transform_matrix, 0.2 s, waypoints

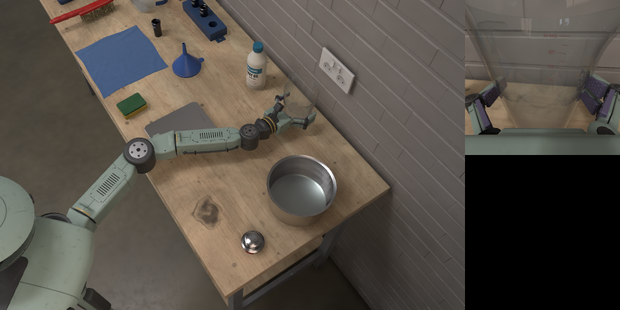R 903 -614 956, 78 -63 -9, -63 -78 0, 120. Camera -87 -581 2198, 51 11 -86, 21 -98 -1
matrix: 0.071 -0.627 0.775 0.903 -0.053 -0.779 -0.625 -0.614 0.996 0.003 -0.089 0.956; gripper: 0.120

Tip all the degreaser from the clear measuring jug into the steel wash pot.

matrix: 0.071 -0.627 0.775 0.892 -0.053 -0.779 -0.625 -0.604 0.996 0.003 -0.089 0.956
